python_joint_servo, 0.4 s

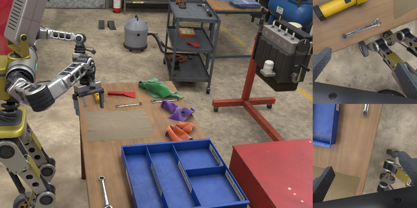R joints 134 66 -113 124 105 -101 120, 346 -296 302, 7 -16 -98, -91 -42 0, 110. L joints 51 90 -54 110 108 -84 -10, 338 368 172, -5 -33 -94, -48 -82 31, 110. Torso joints 430. Base. Camera 244 -1706 1130, 24 84 -49, 97 -24 7
right.servo_j([2.332, 1.157, -1.968, 2.165, 1.830, -1.757, 2.088])
right.gripper.move(0.110)
left.servo_j([0.895, 1.562, -0.940, 1.928, 1.882, -1.463, -0.175])
left.gripper.move(0.110)
torso.move(0.430)
base.move(0.000, 0.000, 0.000)

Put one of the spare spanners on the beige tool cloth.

right.servo_j([2.342, 1.157, -1.987, 2.167, 1.828, -1.748, 2.086])
left.servo_j([1.383, 1.430, -1.434, 2.025, 1.776, -1.458, -0.336])
torso.move(0.431)
